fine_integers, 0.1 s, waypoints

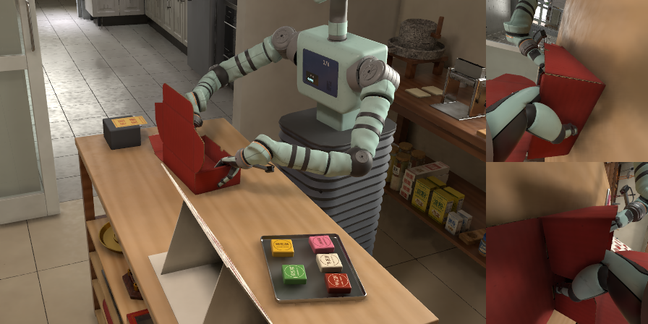R 586 -125 19, 66 -8 -74, -1 99 -12, 0, tips 13 33 104, 18 43 106, 3 42 104. L 571 106 22, 49 -10 -87, -1 99 -13, 3, tips 9 -31 104, 17 -46 102, 4 -48 102. Base. Camera 1391 1385 877, -52 -73 -46, -83 56 5
58609,-12469,1868,-609,24116,-1395,0,1324,3344,10428,1767,4335,10566,297,4206,10448,57051,10551,2205,-591,26299,-1620,348,880,-3062,10363,1697,-4564,10176,404,-4777,10242,0,0,0

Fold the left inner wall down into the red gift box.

58905,-12537,1269,-632,24096,-1344,0,1575,6683,8459,1483,1683,8958,352,3884,10258,57091,10387,559,521,26140,1519,0,1811,-6702,8201,1648,-3490,9687,420,-4271,9988,-10,18,-3
